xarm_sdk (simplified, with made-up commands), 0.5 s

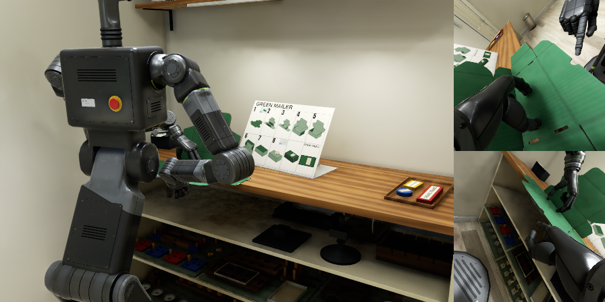R 176 -79 766, 15 6 -99, 91 38 16, 0, tips 37 83 87, 26 139 103, 5 37 66, -9 38 59, -21 38 54. L 429 -9 837, 7 -3 -100, 21 98 -1, 62, tips 15 -7 124, 23 -84 125, 7 -85 125, -10 -40 66, -21 -39 60. Base. Camera -1172 -860 1367, 89 37 -25, 38 -93 -3
right.set_servo_cartesian([176.0, -79.3, 766.4, 170.7, 0.4, 112.3])
right.set_gripper_position(0)
right.move_thumb(37.1, 83.3, 86.6)
right.move_index(25.6, 138.9, 102.6)
right.move_middle(5.0, 37.5, 66.4)
right.move_ring(-9.5, 37.6, 58.8)
right.move_little(-21.2, 37.6, 54.0)
left.set_servo_cartesian([428.7, -8.5, 837.3, -179.2, 4.4, 168.0])
left.set_gripper_position(550)
left.move_thumb(14.9, -7.5, 123.8)
left.move_index(23.1, -83.8, 125.1)
left.move_middle(6.5, -85.5, 125.3)
left.move_ring(-9.9, -40.2, 66.1)
left.move_little(-21.4, -39.2, 59.6)
base.move(0.0, 0.0, 0.0)

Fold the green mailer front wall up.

right.set_servo_cartesian([187.8, -82.4, 766.4, 170.7, 0.4, 112.0])
right.set_gripper_position(3)
right.move_thumb(37.1, 83.4, 86.6)
right.move_index(25.6, 138.8, 102.6)
right.move_middle(5.0, 40.5, 63.3)
right.move_ring(-9.6, 37.6, 58.6)
right.move_little(-20.5, 38.2, 54.9)
left.set_servo_cartesian([427.6, -5.3, 820.4, -180.2, 4.0, 168.1])
left.set_gripper_position(557)
left.move_thumb(14.9, -8.4, 124.9)
left.move_index(24.0, -87.6, 125.8)
left.move_middle(6.5, -85.8, 126.0)
left.move_ring(-10.0, -40.2, 66.2)
left.move_little(-21.3, -39.8, 59.7)
base.move(0.1, -0.1, 0.0)
